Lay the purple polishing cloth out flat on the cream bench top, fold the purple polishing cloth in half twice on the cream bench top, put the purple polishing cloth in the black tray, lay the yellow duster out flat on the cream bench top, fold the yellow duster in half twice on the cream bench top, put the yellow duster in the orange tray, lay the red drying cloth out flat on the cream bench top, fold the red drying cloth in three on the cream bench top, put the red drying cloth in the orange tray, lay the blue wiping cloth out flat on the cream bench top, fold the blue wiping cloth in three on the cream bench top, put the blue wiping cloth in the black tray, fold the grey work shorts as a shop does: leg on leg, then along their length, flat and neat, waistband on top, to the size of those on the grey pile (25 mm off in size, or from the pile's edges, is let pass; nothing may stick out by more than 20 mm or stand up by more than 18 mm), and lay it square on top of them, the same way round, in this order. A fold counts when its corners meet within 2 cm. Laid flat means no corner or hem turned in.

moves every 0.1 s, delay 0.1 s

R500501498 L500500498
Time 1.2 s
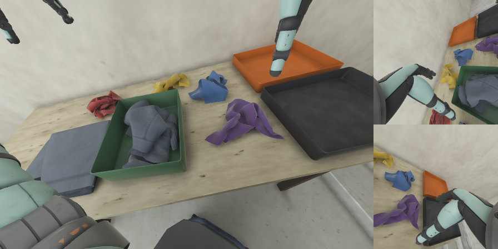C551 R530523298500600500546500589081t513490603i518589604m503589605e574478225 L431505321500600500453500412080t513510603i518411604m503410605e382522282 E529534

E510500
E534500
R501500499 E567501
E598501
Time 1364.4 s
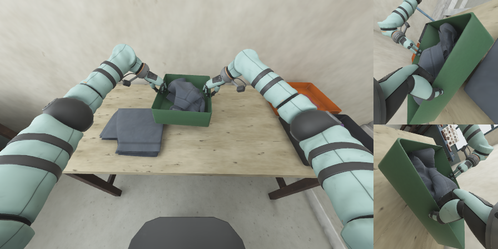C550 R528593374503597525400501509000t514536604i518545605m503546604e582562299 L467593379502596526400500510000t513467604i518457606m503456606e427555302 E500540

B500505500
L500499497 B501504500
Lm500509495 B501504500
B500504500
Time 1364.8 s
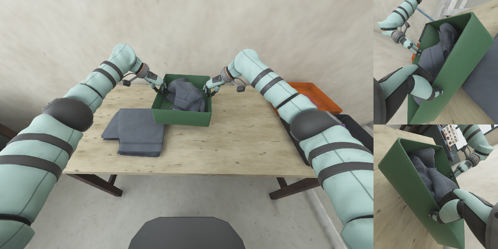C550 R528593374503597525400501509000t513536604i518545605m503546604e582562299 L467592379502596527400500510000t513467604i518457606m504456606e427555302 E500540

B500504500
Lm501507496 B501504500
B501503500
B500503500
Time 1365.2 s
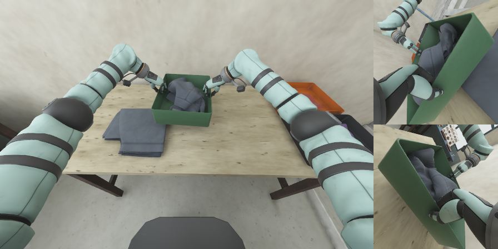C550 R528593374503597525400501509000t513536604i518545605m503546604e582562299 L467592379502596527400500510000t513467604i518457606m503457606e427555302 E500540

Lm500508495
B500502500
B500502500
Lm501507497 B500502500
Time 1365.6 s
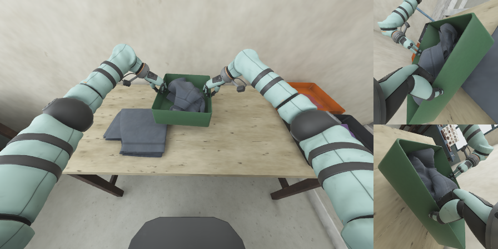C550 R528593374503597525400501509000t513536604i518545605m503546604e582562299 L467592379502596526400500510000t513467604i518457606m503457605e427555302 E500540

hold
B501501500
hold
Lm500508495
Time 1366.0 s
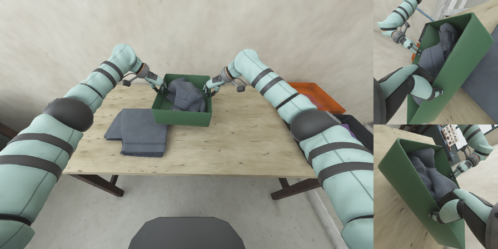C550 R528593374503597525400501509000t513536604i518545605m503546604e582562299 L467592379502596526400500510000t513467604i518457606m504456606e427555302 E500540

B500502500
B500504500
Lm502506497 B500506500
B501508500
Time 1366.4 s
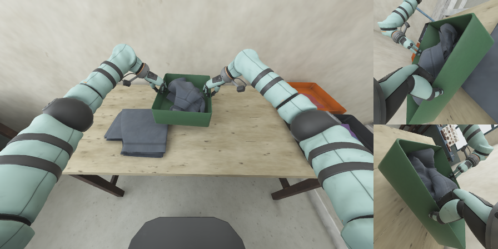C550 R528593374503597525400501509000t513536604i518545605m503546604e581562299 L467592379502596526400500510000t513467604i518457606m502457605e426555302 E500540

B501508500
Lm500508496 B501506500
hold
hold
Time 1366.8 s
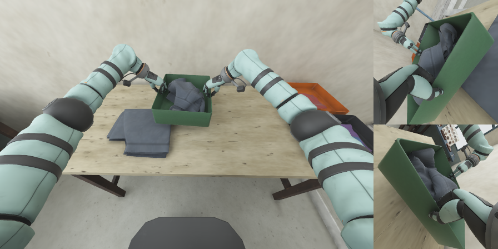C550 R528593374503597525400501509000t513536604i518545605m503546604e582562299 L467593379502596526400500510000t513467604i518457606m503456605e428555302 E500540

Lm501507497 B500501500
hold
hold
B500501500
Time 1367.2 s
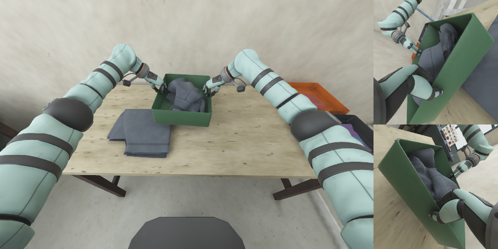C550 R528593374503597525400501509000t513536604i518545605m503546604e582562299 L467592379502596526400500510000t513467604i518457606m502456606e427555302 E500540

B500502500
B500502500
B500503500
B501503500
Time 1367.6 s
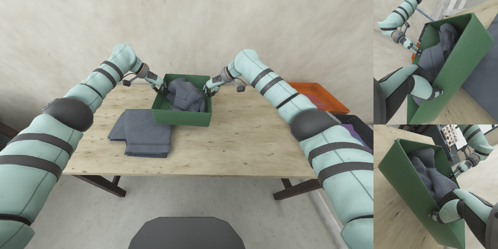C550 R528593374503597525400501509000t513536604i518545605m503546604e582562299 L467593379502596526400500510000t513467604i518457606m502456606e427555302 E500540

B501503500
B500503500
B500504499
B501504500
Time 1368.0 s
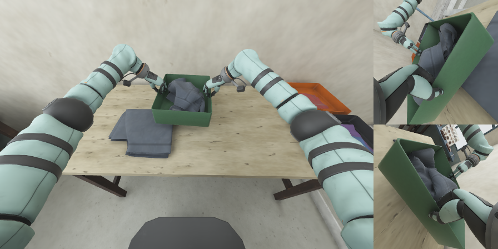C550 R528593374503597525400501509000t513536604i518545605m503546604e582562299 L467593379502596526400500510000t513467604i518457606m502456606e427555302 E500540

B501504500
Lt503473487m502507496 B500504500
B500505500
B501505500
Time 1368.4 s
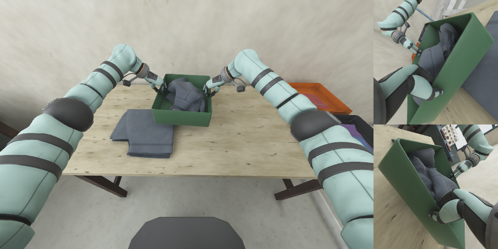C550 R528593374503597525400501509000t513536604i518545605m503546604e582562299 L467593379502596526400500510000t513467604i518457606m503456606e427555302 E500540

Lt503473486m500509495 B501505500
B501505500
B500505500
Lm501507496 B500505500
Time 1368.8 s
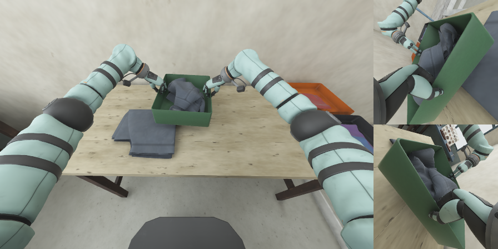C550 R528593374503597525400501509000t513536604i518545605m503546604e582562299 L467593379502596526400500510000t513467604i518457606m503457606e427555302 E500540

Rt502523488i498480489m501492496 B501505500
B501505500
B501506500
B501506499
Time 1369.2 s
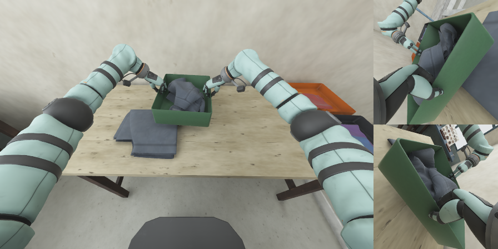C550 R528593374503597525400501509000t513536604i518545605m504546604e582562299 L467593379502596526400500510000t513466604i518457606m503456606e427555302 E500540

B500505499
B500505500
R501499498 B501505500
B501505500
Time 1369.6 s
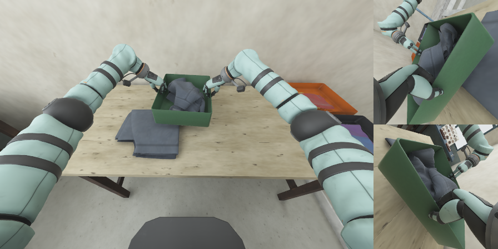C550 R528593374503597525400501509000t513536604i518545605m504546604e582562299 L467592379502596526400500510000t513466604i518457606m503456606e427555302 E500540

B501505500
B500505500
B500504500
B501504500
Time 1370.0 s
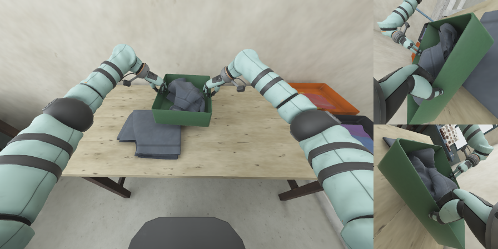C550 R528593374503597525400501509000t513536604i518545605m504546604e582562299 L467593379502596526400500510000t513466604i518457606m503456606e427555302 E500540

B501504500
B500504500
B500504500
B501503500
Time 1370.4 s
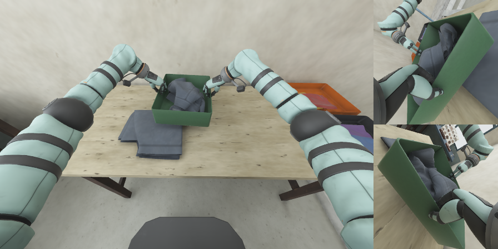C550 R528593374503597525400501509000t513536604i518545605m504546604e582562299 L467593379502596526400500510000t513466604i518457606m503456606e427555302 E500540

B501503500
B500503500
B500502500
B500502500
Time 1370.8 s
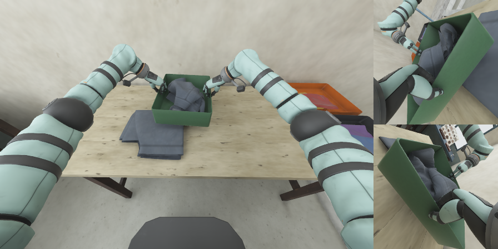C550 R528593374503597525400501509000t513536604i518545605m504546604e582562299 L467593379502596526400500510000t513466604i518457606m503456606e427555302 E500540

hold
B500502500
hold
hold
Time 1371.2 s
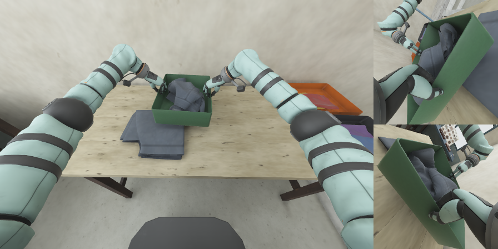C550 R528593374503597525400501509000t513536604i518545605m504546604e581562299 L467592379502596526400500510000t513466604i518457606m503456606e427555302 E500540

hold
B500501500
B501503500
B501506500
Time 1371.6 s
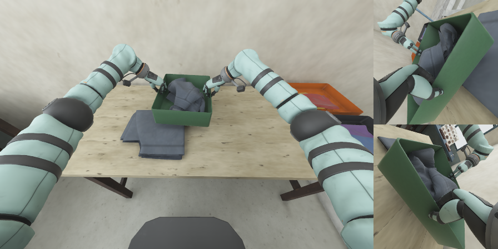C550 R528593374503597525400501509000t513536604i518545605m504546604e581562299 L467592379502596526400500510000t513466604i518457606m503456606e427555302 E500540

B501508500
B501508500
B501507500
B501505500
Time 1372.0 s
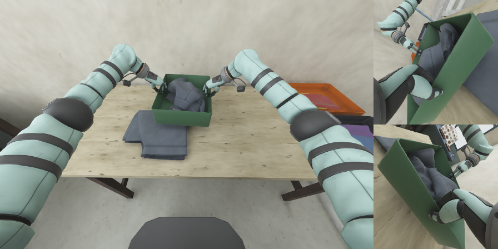C550 R528593374503597525400501509000t513536604i518545605m504546604e582562299 L467593379502596526400500510000t513466604i518457606m503456606e427555302 E500540

hold
hold
hold
B500501499
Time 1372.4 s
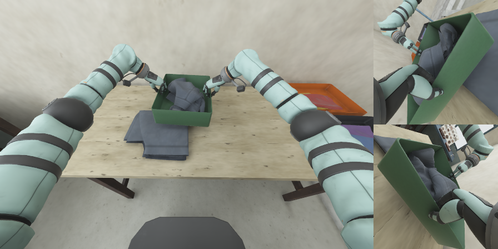C550 R528593374503597525400501509000t513536604i518545605m504546604e582562299 L467593379502596526400500510000t513466604i518457606m503456606e427555302 E500540

hold
B500502500
hold
B500502500
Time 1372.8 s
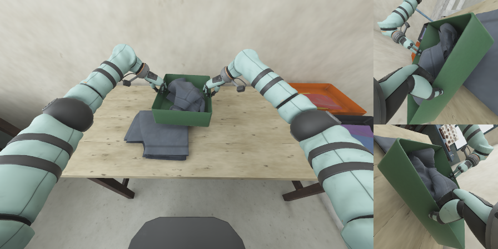C550 R528593374503597525400501509000t513536604i518545605m504546604e582562299 L467593379502596526400500510000t513466604i518457606m503456606e427555302 E500540

B500503500
B500503500
B501503500
B501504500
